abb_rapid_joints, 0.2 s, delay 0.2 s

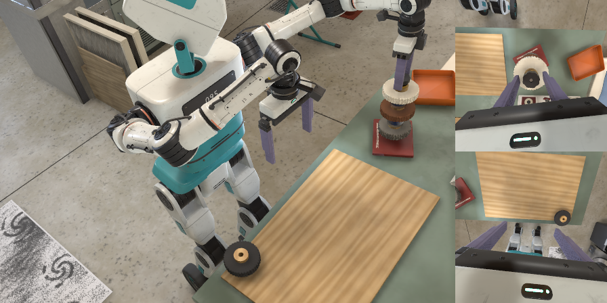R joints 115 4 -74 66 108 -115 70, 441 5 357, 0 0 -100, 0 -100 0, 128. L joints 122 62 -105 72 100 -108 -155, 473 476 267, 0 0 -100, -26 97 0, 62. Torso joints 381. Camera 982 -548 1166, -57 39 -72, 68 72 -15
T_ROB_R: MoveAbsJ [115.4,3.6,-74.4,65.6,107.9,-114.9,69.5], vmax, fine, tool0;
T_ROB_R: g_MoveTo 128.0;
T_ROB_L: MoveAbsJ [122.5,62.0,-104.5,72.3,100.0,-108.3,-155.0], vmax, fine, tool0;
T_ROB_L: g_MoveTo 62.0;
Set_torso [381.1];

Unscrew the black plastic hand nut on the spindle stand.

T_ROB_L: g_MoveTo 22.0;
